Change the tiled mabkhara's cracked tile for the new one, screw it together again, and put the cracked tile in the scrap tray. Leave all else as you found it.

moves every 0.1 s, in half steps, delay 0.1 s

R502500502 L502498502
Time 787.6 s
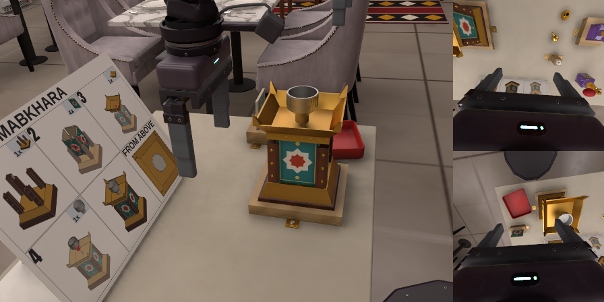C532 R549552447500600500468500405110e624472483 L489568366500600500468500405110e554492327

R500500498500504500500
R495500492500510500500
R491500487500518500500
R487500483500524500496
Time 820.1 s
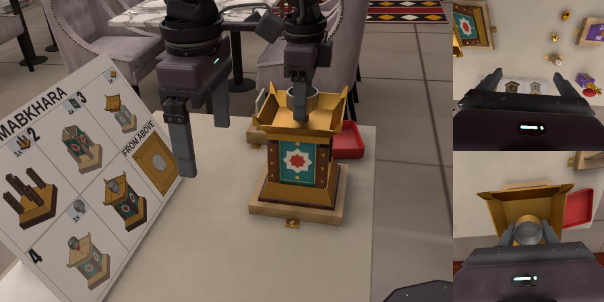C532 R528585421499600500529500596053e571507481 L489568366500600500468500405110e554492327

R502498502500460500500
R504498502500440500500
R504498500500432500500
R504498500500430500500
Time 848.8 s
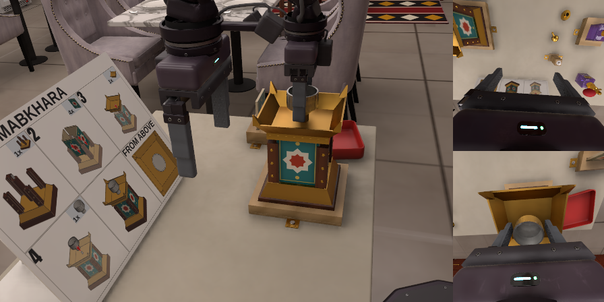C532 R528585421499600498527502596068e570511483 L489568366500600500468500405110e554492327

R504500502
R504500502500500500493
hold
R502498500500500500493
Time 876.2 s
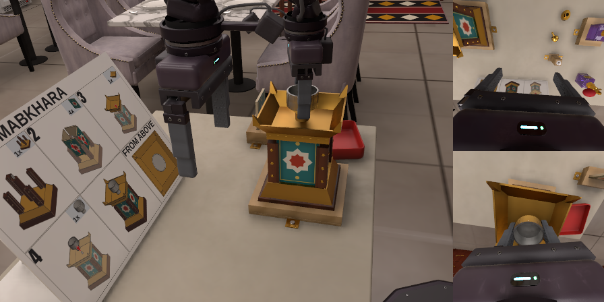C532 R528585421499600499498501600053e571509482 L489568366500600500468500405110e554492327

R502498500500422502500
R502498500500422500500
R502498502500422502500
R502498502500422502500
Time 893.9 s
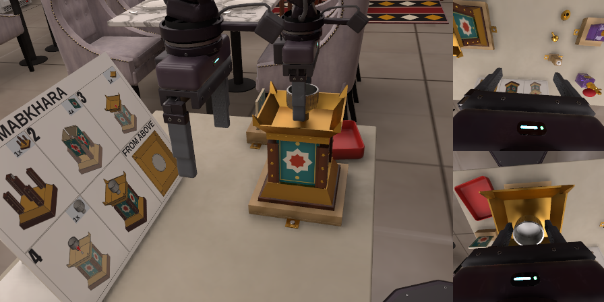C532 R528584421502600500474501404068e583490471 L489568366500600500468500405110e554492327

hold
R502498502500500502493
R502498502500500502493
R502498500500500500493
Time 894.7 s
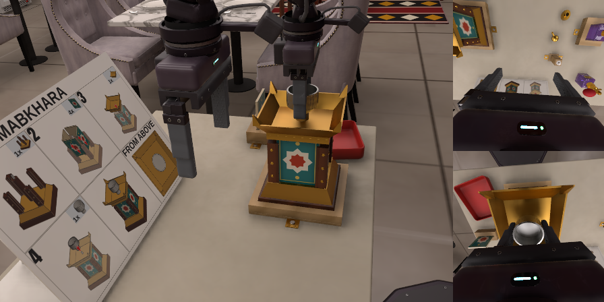C532 R528584421501600500474501404053e583490471 L489568366500600500468500405110e554492327

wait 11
R504498502
hold
hold
R504498502500500500515
hold
hold
hold
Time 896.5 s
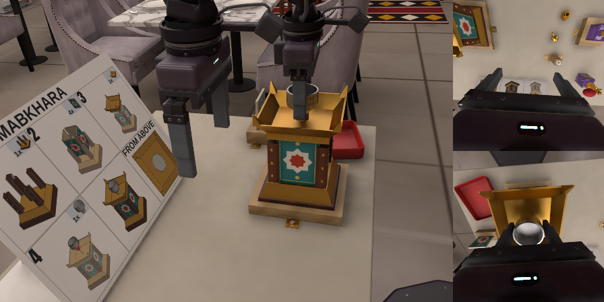C532 R528584421501600500473501404068e583490471 L489568366500600500468500405110e554492327

hold
hold
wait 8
R502500502500510500500
R502500502500534500500
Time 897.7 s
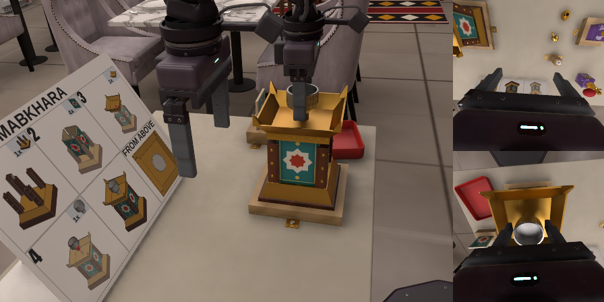C532 R528584421501600500473501404068e583490471 L489568366500600500468500405110e554492327

R502498500500552500500
R502498500500560502500
R502498502502560502500
R502498502502560500500
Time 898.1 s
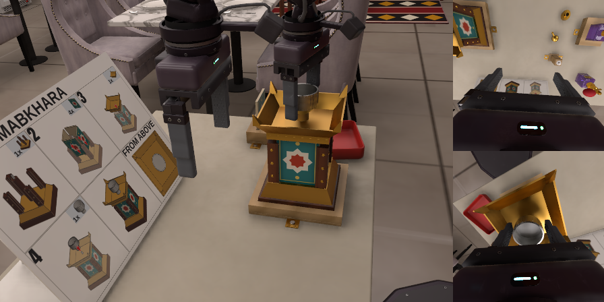C532 R528584421501600500438501422068e581492473 L489568366500600500468500405110e554492327

R502500500500560500500
R502500500500560500500
R504498502500560500500
R504498502500560500500
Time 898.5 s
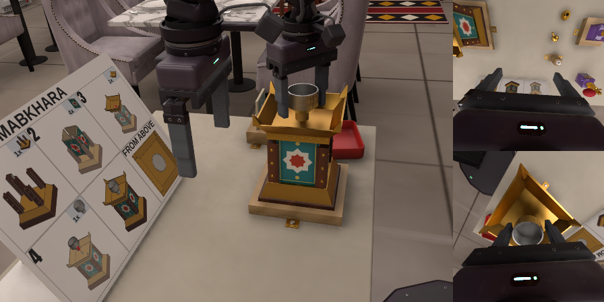C532 R528584421502600500407502463068e578496475 L489568366500600500468500405110e554492327

R504498502502560500500
R502498502502560500500
R502500500500560502500
R504500500500560502500
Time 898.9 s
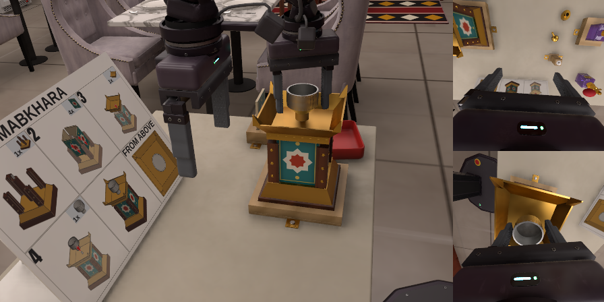C532 R528584421502600500400502503068e576498476 L489568366500600500468500405110e554492327

R504500502502560500500
R502498502500560500500
R502498500500560500500
R504498502502560500500
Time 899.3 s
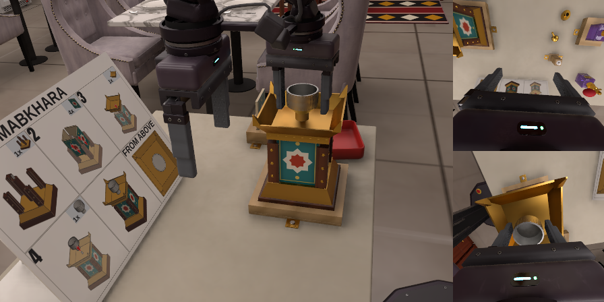C532 R528584421502600500415501553068e574502478 L489568366500600500468500405110e554492327

R504500502502560500500
R502500502500560500500
R502498502500560500500
R502498502500560500500
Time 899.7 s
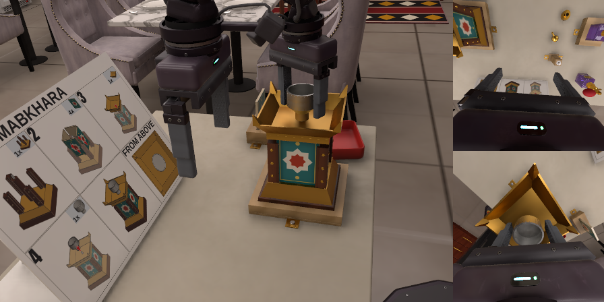C532 R528584421502600500448501585068e572505479 L489568366500600500468500405110e554492327

R502500502502560502500
R502498500502560502500
R504498500500560500500
R504500502500560500500
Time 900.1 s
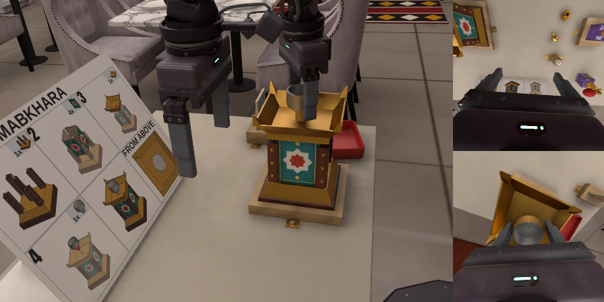C532 R528584421502600500486500599068e571507480 L489568366500600500468500405110e554492327

R504500502502560500500
R502498500500550500500
R502498500500526500500
hold
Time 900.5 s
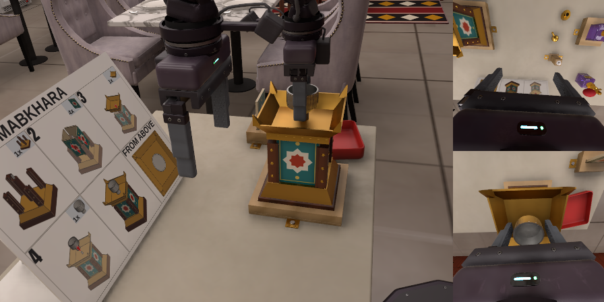C532 R528584421502600500526500597068e570509481 L489568366500600500468500405110e554492327

hold
hold
R504498502
hold
hold
R502500502500500500493
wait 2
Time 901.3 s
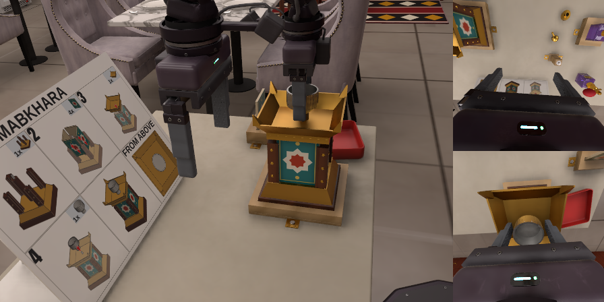C532 R528584421502600500526500597068e570509480 L489568366500600500468500405110e554492327

hold
R504498502500500500493
hold
R504498502500500502493
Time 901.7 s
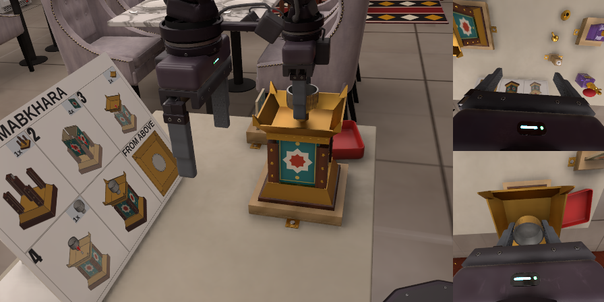C532 R528584421502600500526499597054e570509480 L489568366500600500468500405110e554492327

hold
R504498502500500500493
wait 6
R502498502
hold
hold
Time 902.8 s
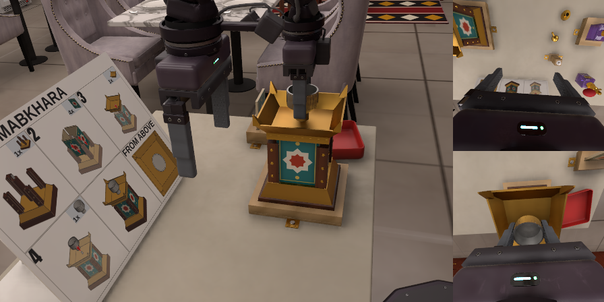C532 R528584421502600500526500597053e570509480 L489568366500600500468500405110e554492327

hold
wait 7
R504498502500496500500
R504498502500484500500
R502498502498474500500
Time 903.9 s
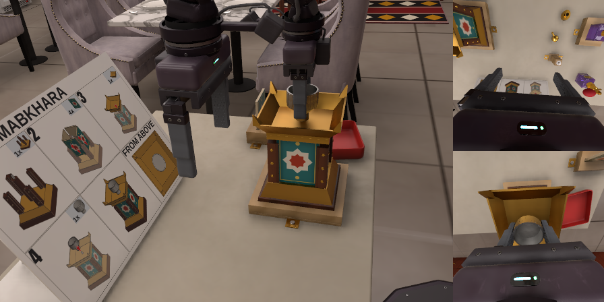C532 R528584421502600500523499597053e570509480 L489568366500600500468500405110e554492327

R502498502498470500500
R504498500498470500500
R504498500498470500500
R504498500498468500500
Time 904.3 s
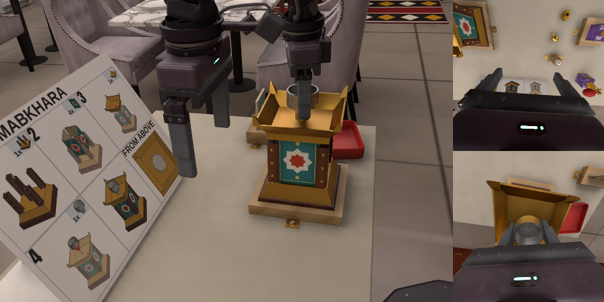C532 R528584421502600500501500600053e571508480 L489568366500600500468500405110e554492327

R504498500498468500500
R504498500498470500500
R504498500498470500500
R504498500498470500500
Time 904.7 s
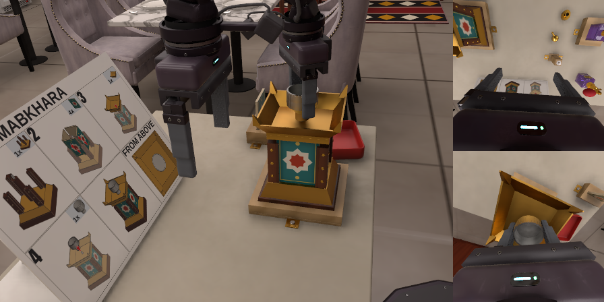C532 R528584421502600501475500597053e571506479 L489568366500600500468500405110e554492327

R502498500498470500500
R502498500498470500500
R504498502498470500500
R504498502498470498500
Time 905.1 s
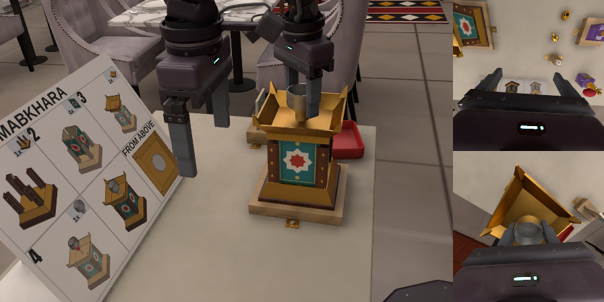C532 R528584421501600501453500588053e572505479 L489568366500600500468500405110e554492327

R504498502498470498500
R504498500498470500500
R504498500498470498500
R504498500498476498500
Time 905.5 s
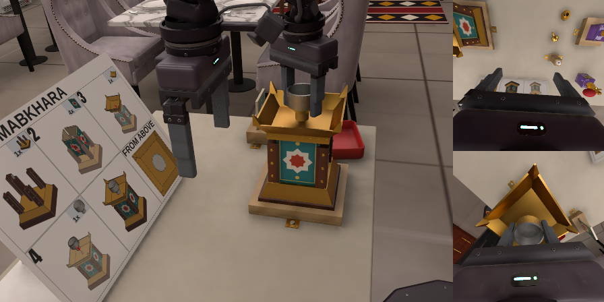C532 R528584421501600501436500577053e573504478 L489568366500600500468500405110e554492327

R504498500498488500500
hold
hold
R504498502498488498500
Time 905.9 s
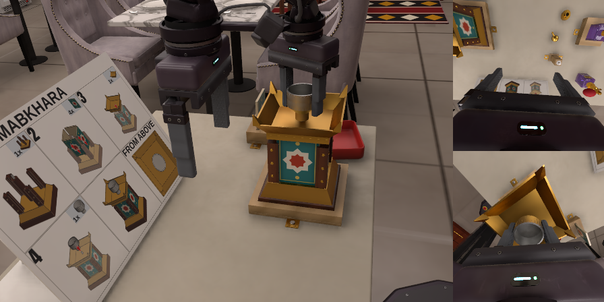C532 R528584421501600501430500571053e573503478 L489568366500600500468500405110e554492327

R504498502498460498500
R504498500498436498500
R504498500496428498500
R504498500496428498500
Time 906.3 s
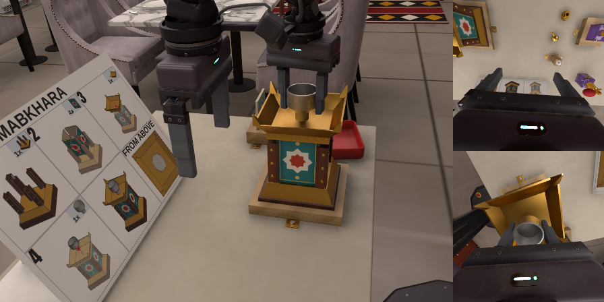C532 R528584421501600501407500537053e575501478 L489568366500600500468500405110e554492327

R504498502498428498500
R502498502498428498500
R502500502500428500500
R504500502500428500500
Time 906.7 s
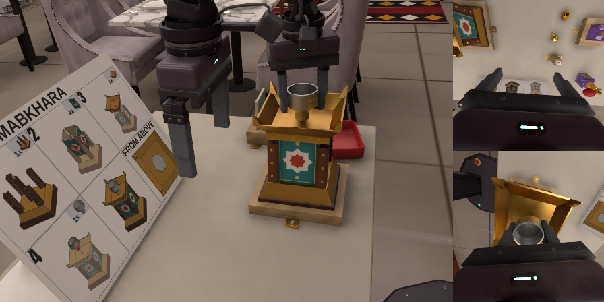C532 R528584421501600501402501482053e577498476 L489568366500600500468500405110e554492327

R504500502498426500500
R502498502498428500500
R502498500498428500500
R502500500500430500500
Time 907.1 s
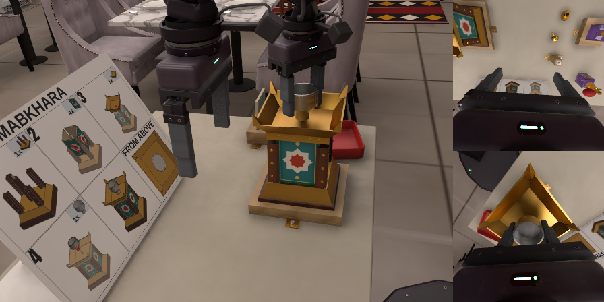C532 R528584421501600500426501433053e580494474 L489568366500600500468500405110e554492327

R504500502500434500500
R502500502498438500500
R502500500498440500500
R502500500500458500500
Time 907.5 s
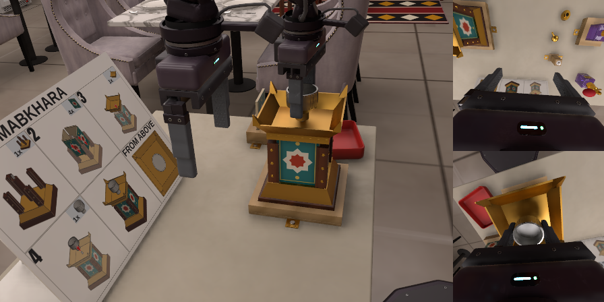C532 R528584421501600500461501408053e582491473 L489568366500600500468500405110e554492327

R504498502500484500500
hold
hold
R504498502500500500500
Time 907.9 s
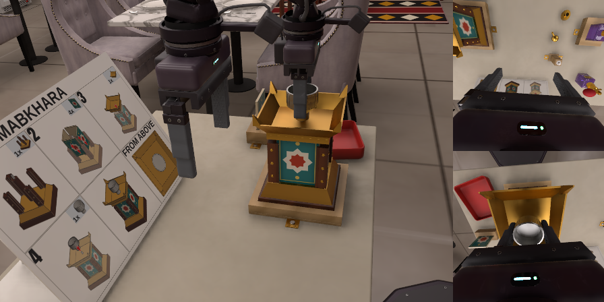C532 R528584421501600500473501404053e583490472 L489568366500600500468500405110e554492327

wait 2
R504496502
hold
R504496502
R504498502
hold
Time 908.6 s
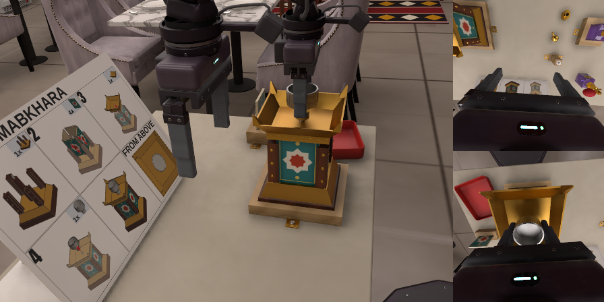C532 R528584421501600500473500404053e583490472 L489568366500600500468500405110e554492327

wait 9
R504500502
hold
hold
hold
hold
R504500502
hold
hold
R502498502500500500515
hold
hold
hold
hold
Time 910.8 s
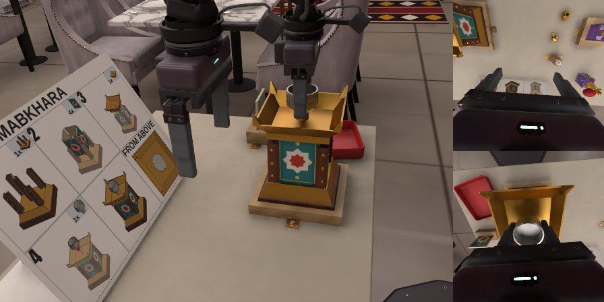C532 R528584421501600500473500404053e583490472 L489568366500600500468500405110e554492327

hold
hold
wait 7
R504500502500510500500
R504500500500534500500
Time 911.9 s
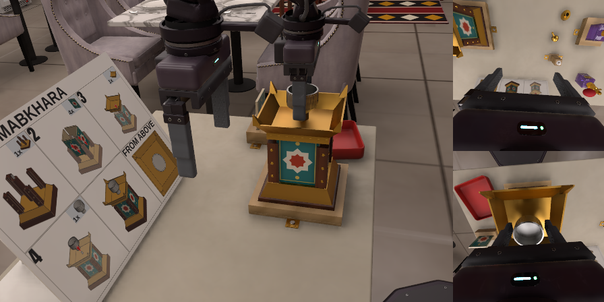C532 R528584421501600500472501404068e583490472 L489568366500600500468500405110e554492327

R502498500500552500500
R502498502500560500500
R502498502500560500500
R502498502502560502500
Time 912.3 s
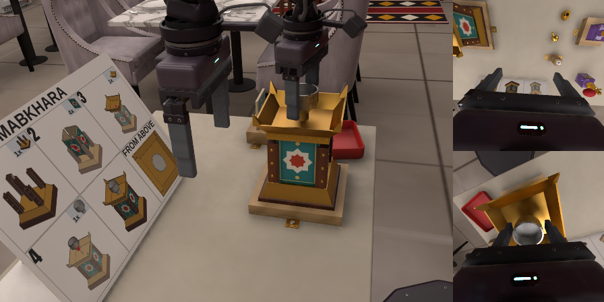C532 R528584421501600500438501422068e580493474 L489568366500600500468500405110e554492327

R502500502502560502500
R504500500500560500500
R502498500500560500500
R502498502500560500500
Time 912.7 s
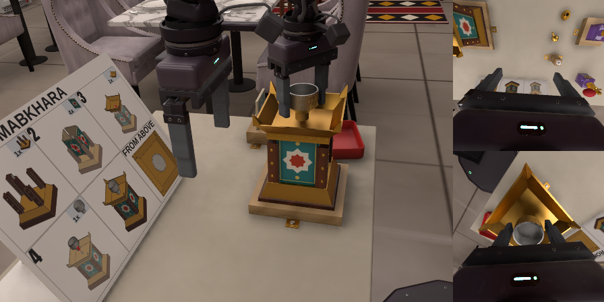C532 R528584421501600501409501458068e578496475 L489568366500600500468500405110e554492327

R504500502500560500500
R504500502502560500500
R504498502502560500500
R502498500500560500500
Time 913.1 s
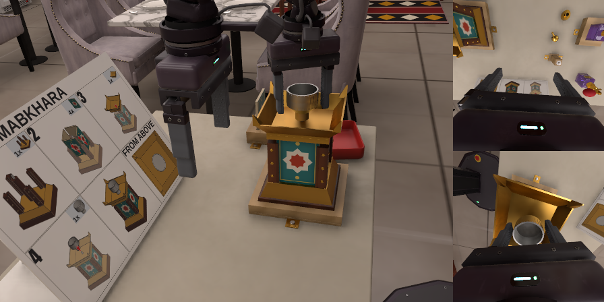C532 R528584421502600501400502497068e576499477 L489568366500600500468500405110e554492327

R502500500500560500500
R502500502502560500500
R502498502502560502500
R504498502500560502500
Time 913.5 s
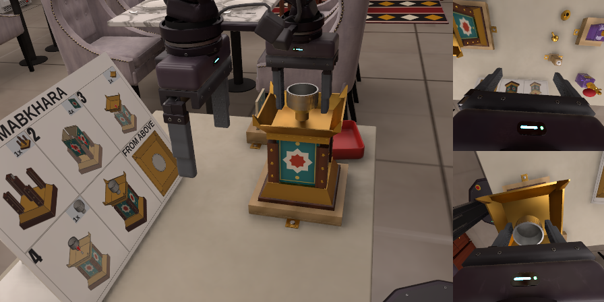C532 R528584421502600501412501548068e573503478 L489568366500600500468500405110e554492327

R504498502500560500500
R502500502502560500500
R502500500500560500500
R504500500500560500500
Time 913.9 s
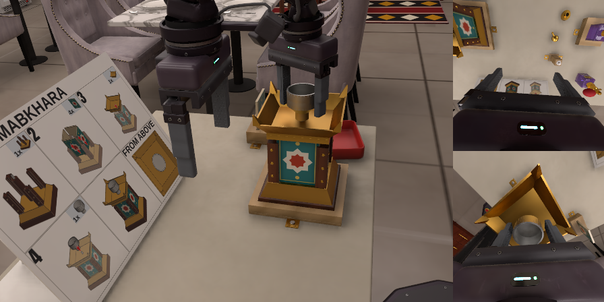C532 R528584421502600501438501579068e572505479 L489568366500600500468500405110e554492327

R502498500502560500500
R504498500502560500500
R504498500500560500500
R502498502500560502500
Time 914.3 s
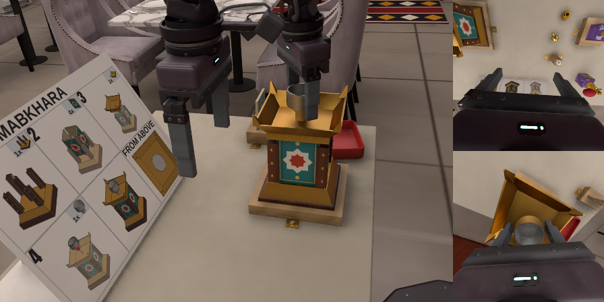C532 R528584421503600501480500598068e570508479 L489568366500600500468500405110e554492327

R502500504502560500500
R504500502500550500500
R504498500500526500500
hold
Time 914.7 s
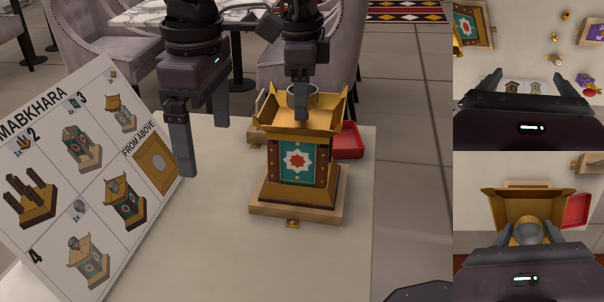C532 R528584421502600500523500597068e570509480 L489568366500600500468500405110e554492327

hold
R504500502
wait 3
R502498502500500500493
hold
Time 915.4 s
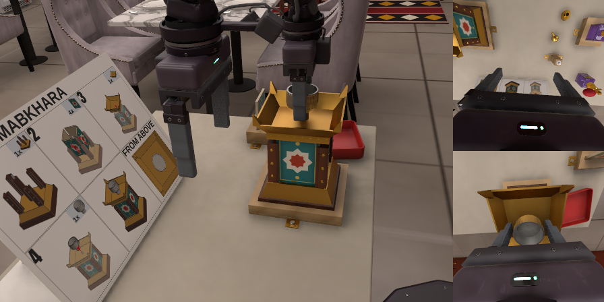C532 R528584421503600500526499596068e570509480 L489568366500600500468500405110e554492327

hold
hold
R504500500500500502493
hold
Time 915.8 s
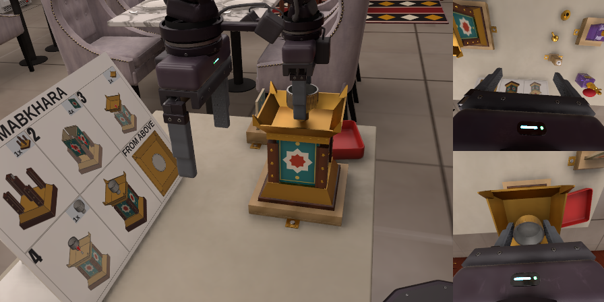C532 R528584421502600500526499596054e570509480 L489568366500600500468500405110e554492327

R504498502500500500493
R502498502
R502498502500500500493
hold
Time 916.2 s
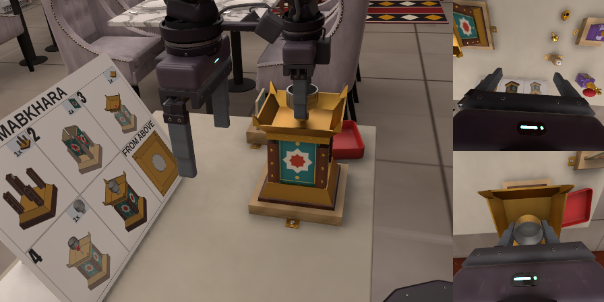C532 R528584421502600500526499596053e570509480 L489568366500600500468500405110e554492327

hold
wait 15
R502498502498488500500
R502498502498458500500
R504498502500432500500
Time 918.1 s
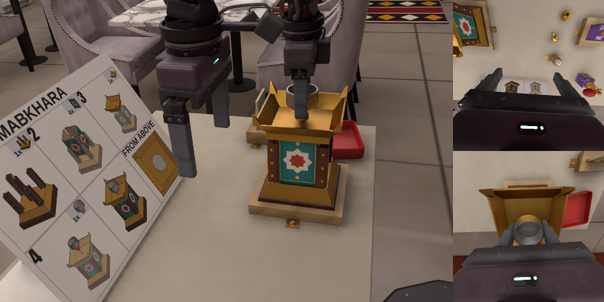C532 R528584421503600500518500598053e570508480 L489568366500600500468500405110e554492327

R502498502500424500500
R502498500498422500500
R502498502498422500500
R502498502498422502500
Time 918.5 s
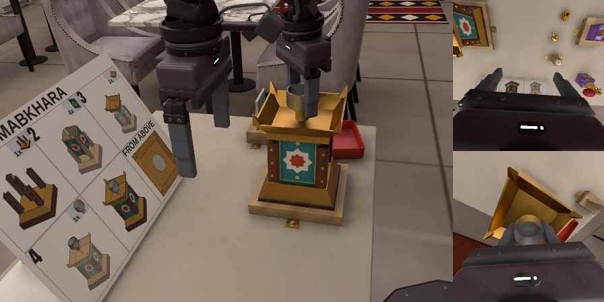C532 R528584421503600501454500589053e572505479 L489568366500600500468500405110e554492327

R502498500498422500500
R502498500498422500500
R502498500498422500500
R502498500498422500500
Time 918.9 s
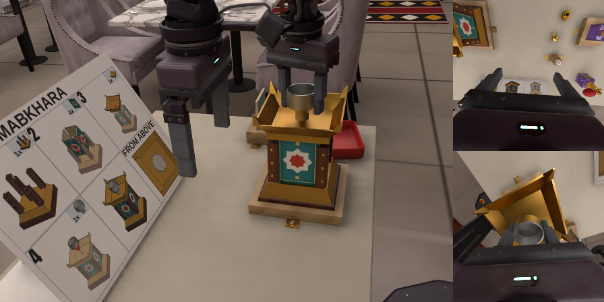C532 R528584421502600501412501548053e574501477 L489568366500600500468500405110e554492327

R502498500498424500500
R504498500498422500500
R504498500498422500500
R502498500498422500500
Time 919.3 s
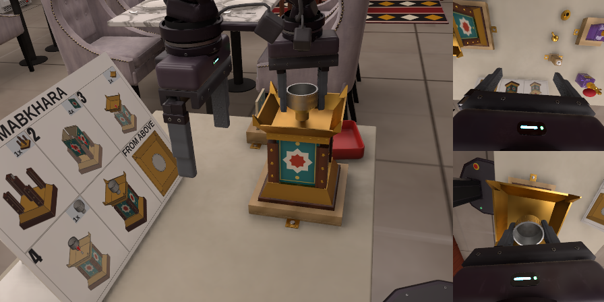C532 R528584421501600501401501490053e577498476 L489568366500600500468500405110e554492327

R502498500498422500500
R504498500498422500500
R504498502498424500500
R502498502498424500500
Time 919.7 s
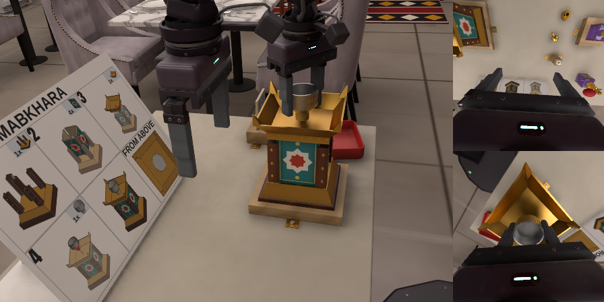C532 R528584421501600501419501441053e579495475 L489568366500600500468500405110e554492327

R502498502498422500500
R502498500500422500500
R504498500500434500500
R504498502500466500500
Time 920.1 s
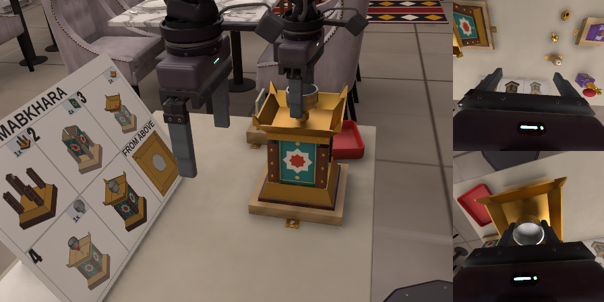C532 R527584421501600501465501406053e582491472 L489568366500600500468500405110e554492327

hold
hold
R504498502500500500500
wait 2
R504496502
hold
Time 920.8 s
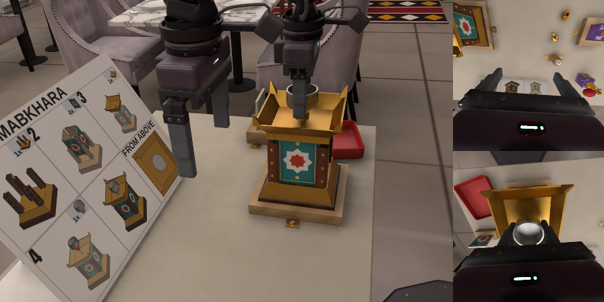C532 R527584421500600501473501404053e583490472 L489568366500600500468500405110e554492327

R504496502
R504496502
hold
R504496502
hold
R504496502
